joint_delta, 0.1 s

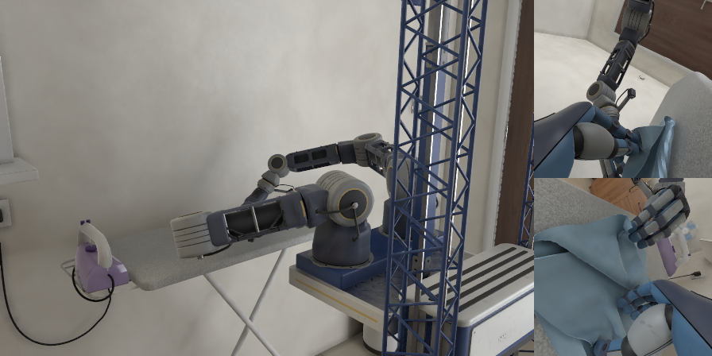R joints 37 87 76 84 -54 47 -75, 769 -11 893, 25 5 -97, -20 98 0, 48, tips 12 9 105, 17 70 105, 4 70 106, -11 70 102. L joints 69 99 70 115 8 19 -125, 665 46 934, 36 -65 -67, -18 66 -73, 0, tips 11 -35 105, 19 -41 105, 4 -39 106, -10 -38 103. Torso joints 599. Camera -619 1012 1498, 76 -60 -25, -62 -79 0

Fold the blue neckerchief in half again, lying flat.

R500504501495502506490508t500496500i501506500m500504500r500504500 Lt503484495i498508497m500505498r500500500
